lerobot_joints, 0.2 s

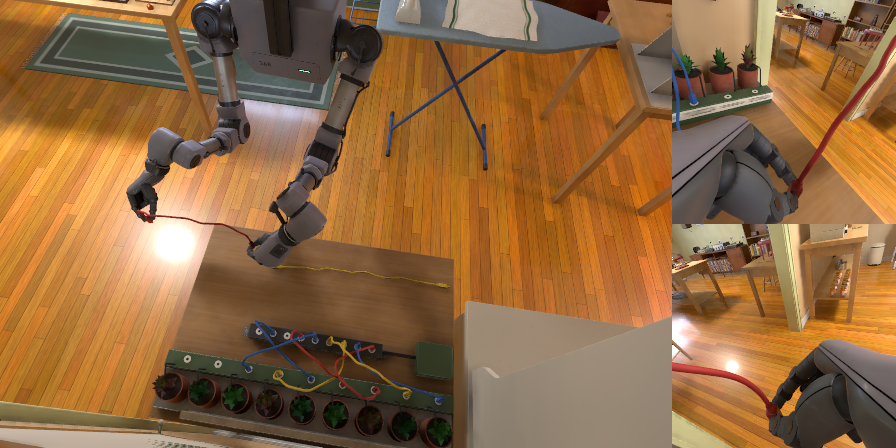R joints 16 -7 112 -26 -86 87, 566 -289 150, 62 31 -72, 22 -95 -21, 0, tips 15 37 124, 21 57 125, 5 45 63, -12 43 56, -28 40 51. L joints 35 -12 90 27 -99 19, 585 38 146, -32 -60 -73, -95 25 21, 0, tips 14 -37 124, 21 -56 126, 5 -45 63, -12 -43 56, -28 -40 51. Torso joints 458. Base. Camera 1010 338 1158, -48 -8 -87, -22 97 3
{"right_j1.pos": 16.4, "right_j2.pos": -7.3, "right_j3.pos": 112.2, "right_j4.pos": -25.8, "right_j5.pos": -86.1, "right_j6.pos": 86.7, "right_grip.pos": 0, "right_thumb_x.pos": 14.8, "right_thumb_y.pos": 36.9, "right_thumb_z.pos": 123.9, "right_index_x.pos": 21.3, "right_index_y.pos": 56.8, "right_index_z.pos": 125.4, "right_middle_x.pos": 5.0, "right_middle_y.pos": 44.6, "right_middle_z.pos": 62.9, "right_ring_x.pos": -11.8, "right_ring_y.pos": 43.4, "right_ring_z.pos": 55.8, "right_little_x.pos": -27.8, "right_little_y.pos": 40.3, "right_little_z.pos": 50.8, "left_j1.pos": 34.9, "left_j2.pos": -12.2, "left_j3.pos": 90.2, "left_j4.pos": 27.4, "left_j5.pos": -98.8, "left_j6.pos": 19.1, "left_grip.pos": 0, "left_thumb_x.pos": 13.6, "left_thumb_y.pos": -36.6, "left_thumb_z.pos": 123.8, "left_index_x.pos": 21.2, "left_index_y.pos": -55.8, "left_index_z.pos": 125.9, "left_middle_x.pos": 5.0, "left_middle_y.pos": -44.8, "left_middle_z.pos": 62.9, "left_ring_x.pos": -11.8, "left_ring_y.pos": -42.8, "left_ring_z.pos": 56.1, "left_little_x.pos": -27.7, "left_little_y.pos": -40.2, "left_little_z.pos": 50.9, "t1.pos": 457.6, "forward.pos": 0.0, "left.pos": 0.0, "turn_left.pos": 0.0}

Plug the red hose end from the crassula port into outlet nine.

{"right_j1.pos": 16.5, "right_j2.pos": -7.2, "right_j3.pos": 112.3, "right_j4.pos": -25.8, "right_j5.pos": -86.3, "right_j6.pos": 86.5, "right_grip.pos": 0, "right_thumb_x.pos": 20.8, "right_thumb_y.pos": 59.0, "right_thumb_z.pos": 114.8, "right_index_x.pos": 19.3, "right_index_y.pos": 35.8, "right_index_z.pos": 115.5, "right_middle_x.pos": 5.0, "right_middle_y.pos": 44.6, "right_middle_z.pos": 62.9, "right_ring_x.pos": -11.7, "right_ring_y.pos": 43.5, "right_ring_z.pos": 55.8, "right_little_x.pos": -27.6, "right_little_y.pos": 40.4, "right_little_z.pos": 50.8, "left_j1.pos": 34.8, "left_j2.pos": -12.1, "left_j3.pos": 90.0, "left_j4.pos": 27.9, "left_j5.pos": -98.5, "left_j6.pos": 19.8, "left_grip.pos": 0, "left_thumb_x.pos": 20.4, "left_thumb_y.pos": -58.9, "left_thumb_z.pos": 114.6, "left_index_x.pos": 19.1, "left_index_y.pos": -32.6, "left_index_z.pos": 114.5, "left_middle_x.pos": 5.0, "left_middle_y.pos": -44.8, "left_middle_z.pos": 62.8, "left_ring_x.pos": -11.6, "left_ring_y.pos": -42.4, "left_ring_z.pos": 56.1, "left_little_x.pos": -27.6, "left_little_y.pos": -40.2, "left_little_z.pos": 50.9, "t1.pos": 457.6, "forward.pos": 0.0, "left.pos": 0.2, "turn_left.pos": 0.0}
